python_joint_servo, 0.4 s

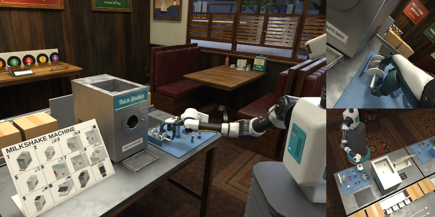R joints 11 48 79 16 -48 43, 503 -627 75, 21 -14 -97, 75 -61 25, 76, tips 15 1 124, 24 92 125, 6 92 125, -10 40 66, -22 39 60. Torso joints 336. Base. Camera 490 689 759, 3 -93 -36, -100 -4 3
arm.servo_j([0.193, 0.838, 1.380, 0.276, -0.833, 0.754])
arm.gripper.move(0.076)
arm.move_thumb(0.015, 0.001, 0.124)
arm.move_index(0.024, 0.092, 0.125)
arm.move_middle(0.006, 0.092, 0.125)
arm.move_ring(-0.010, 0.040, 0.066)
arm.move_little(-0.022, 0.039, 0.060)
torso.move(0.336)
base.move(0.000, 0.000, 0.000)

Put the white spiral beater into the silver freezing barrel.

arm.servo_j([0.199, 0.796, 1.325, 0.240, -0.784, 0.743])
arm.move_middle(0.007, 0.092, 0.125)
arm.move_ring(-0.009, 0.041, 0.066)
arm.move_little(-0.021, 0.038, 0.059)
